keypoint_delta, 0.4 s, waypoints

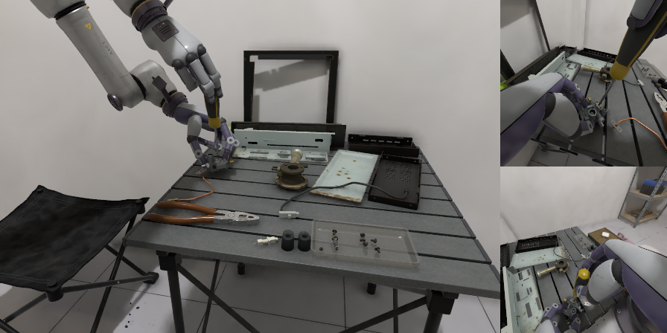R -77 131 659, 37 88 31, 48 10 -87, 19, tips 13 33 136, 24 68 138, 6 68 138, -11 28 71. L -82 297 710, 19 78 -60, -95 0 -30, 30, tips 17 -29 136, 24 -73 137, 5 -79 137, -11 -28 70. Camera 320, 0 40 91, 100 1 0

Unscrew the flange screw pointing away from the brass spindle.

R498500498507502486492499512t503524492i500488496m500487495r500500500 L500505498513499504484499495t497480494i501504499m499517494r500500500
